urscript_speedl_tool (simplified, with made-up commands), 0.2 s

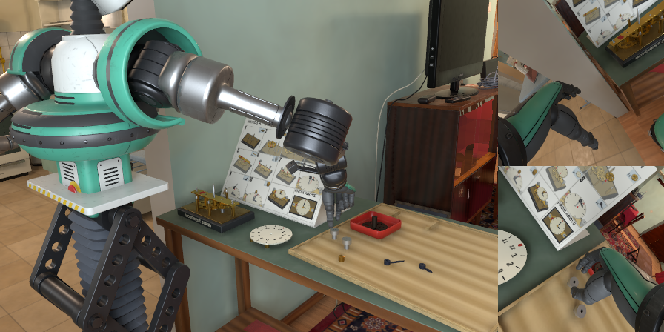R 204 504 1126, 0 100 0, 37 0 93, 36, tips 15 21 124, 24 72 126, 7 73 126, -10 40 66, -21 39 60. L -454 449 1377, 0 100 0, -68 0 -73, 96, tips 15 12 123, 21 -106 124, 4 -106 125, -13 -107 122, -28 -104 102. Base. Camera 1390, -1 29 96, 100 5 0

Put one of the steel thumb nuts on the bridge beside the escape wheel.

right: speedl(in_tool([-0.025, -0.002, 0.032, 0.00, 0.00, -0.02]), a=5)
right: rq_move(158)
right: set_thumb([0.000, 0.000, 0.000])
right: set_index([0.000, 0.000, 0.000])
right: set_middle([0.000, 0.000, 0.000])
right: set_ring([0.000, 0.000, 0.000])
right: set_little([0.000, 0.000, 0.000])
left: speedl(in_tool([0.000, 0.000, 0.000, 0.00, 0.00, 0.00]), a=5)
left: rq_move(0)
left: set_thumb([0.000, 0.000, 0.000])
left: set_index([0.000, 0.000, 0.000])
left: set_middle([0.000, 0.000, 0.000])
left: set_ring([0.000, 0.000, 0.000])
left: set_little([0.000, 0.000, 0.000])
set_base([0.000, 0.000, 0.00])
